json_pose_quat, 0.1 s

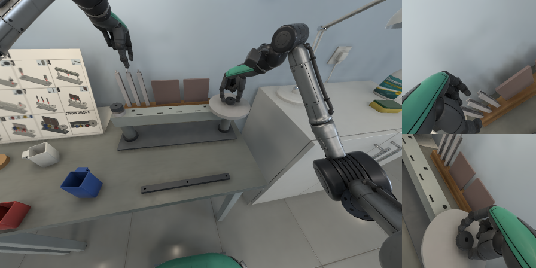R 614 -183 158, 0 -1 -100, 83 56 -1, 10, tips -5 29 124, 34 63 125, 7 45 74, -10 41 65, -22 39 59. L 733 158 247, 0 0 -100, -100 -1 0, 31, tips 15 -15 124, 15 -78 125, 6 -43 74, -10 -40 66, -21 -39 60. Base. Head -8 30. Camera 216 -12 415, 67 -12 -73, -13 -99 4
{"right": {"position": [0.614, -0.183, 0.158], "rotation": [0.002, 0.471, 0.882, -0.004], "gripper": 0.010, "thumb": [-0.005, 0.029, 0.124], "index": [0.034, 0.063, 0.125], "middle": [0.007, 0.045, 0.074], "ring": [-0.010, 0.041, 0.065], "little": [-0.022, 0.039, 0.059]}, "left": {"position": [0.733, 0.158, 0.247], "rotation": [0.000, -0.711, 0.703, 0.000], "gripper": 0.031, "thumb": [0.015, -0.015, 0.124], "index": [0.015, -0.078, 0.125], "middle": [0.006, -0.043, 0.074], "ring": [-0.010, -0.040, 0.066], "little": [-0.021, -0.039, 0.060]}, "base": [0.000, 0.000, 0.000], "head": [-0.139, 0.524]}

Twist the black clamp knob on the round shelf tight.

{"right": {"position": [0.614, -0.184, 0.158], "gripper": 0.000, "thumb": [0.002, 0.037, 0.125], "index": [0.028, 0.056, 0.124], "middle": [0.007, 0.045, 0.073], "little": [-0.021, 0.039, 0.059]}, "left": {"position": [0.734, 0.158, 0.247], "thumb": [0.015, -0.014, 0.124], "index": [0.016, -0.078, 0.125], "little": [-0.021, -0.040, 0.060]}}
